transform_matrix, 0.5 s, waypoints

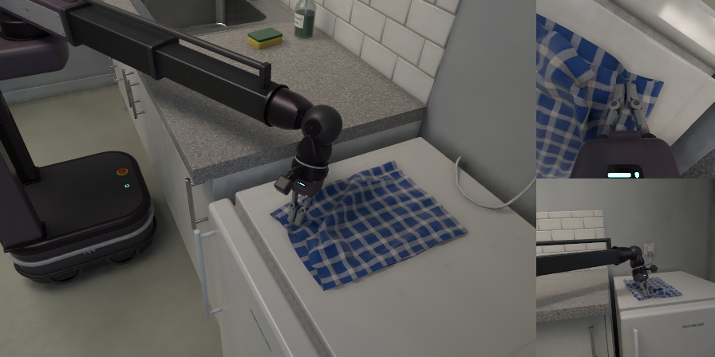R 460 -969 865, -29 -18 -94, -52 85 0, 2. Camera 152 -1450 1473, 34 67 -66, 90 -43 3
matrix: -0.800 -0.524 -0.293 0.460 -0.492 0.852 -0.179 -0.969 0.343 0.001 -0.939 0.865; gripper: 0.002

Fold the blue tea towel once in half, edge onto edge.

matrix: -0.803 -0.524 -0.284 0.456 -0.496 0.852 -0.167 -0.964 0.329 0.007 -0.944 0.864; gripper: 0.025
